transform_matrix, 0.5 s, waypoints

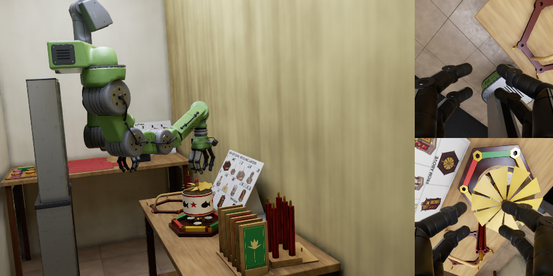R 489 147 252, 0 1 -100, -85 -53 0, 43, tips 19 -29 147, 18 31 147, -18 28 147, -18 -28 147. L 223 591 201, -1 0 -100, 71 -71 0, 30, tips 18 23 147, 18 -23 147, -18 -23 147, -18 23 147. Base. Camera -19 -1558 642, 30 94 -14, 95 -31 -6
right matrix: 0.529 -0.848 -0.001 0.489 -0.848 -0.529 0.009 0.147 -0.008 -0.003 -1.000 0.252; gripper: 0.043; thumb: 0.019 -0.029 0.147; index: 0.018 0.031 0.147; middle: -0.018 0.028 0.147; ring: -0.018 -0.028 0.147
left matrix: 0.708 0.706 -0.006 0.223 0.706 -0.708 -0.004 0.591 -0.007 -0.001 -1.000 0.201; gripper: 0.030; thumb: 0.018 0.023 0.147; index: 0.018 -0.023 0.147; middle: -0.018 -0.023 0.147; ring: -0.018 0.023 0.147
base: 0.000 0.000 0.000

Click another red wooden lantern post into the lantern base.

right matrix: 0.472 -0.882 0.001 0.570 -0.882 -0.472 -0.003 -0.029 0.003 0.001 -1.000 0.250; gripper: 0.040; index: 0.018 0.028 0.147; middle: -0.018 0.029 0.147
left matrix: 0.708 0.706 -0.005 0.223 0.706 -0.708 -0.004 0.592 -0.006 -0.001 -1.000 0.200; index: 0.018 -0.023 0.146; middle: -0.018 -0.023 0.146; ring: -0.018 0.023 0.146
